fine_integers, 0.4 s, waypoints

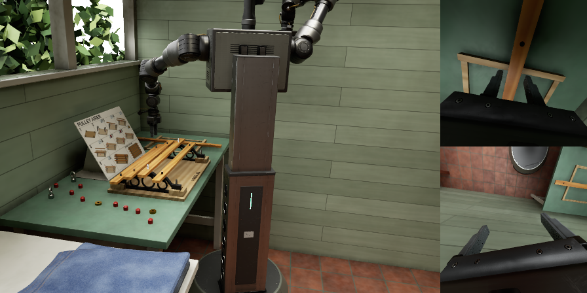R 429 -318 563, 0 0 -100, 0 100 0, 110. L 572 434 46, 0 0 -100, 93 -36 0, 45. Base. Camera -1601 406 642, 94 -17 -30, -17 -99 3
42915,-31752,56281,8,31413,10,11000,57228,43359,4589,25878,17807,-13,4517,0,0,0

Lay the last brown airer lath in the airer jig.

42838,-31737,56296,2,31406,14,11000,57689,43687,1589,25948,17739,-3,4460,22,0,-2
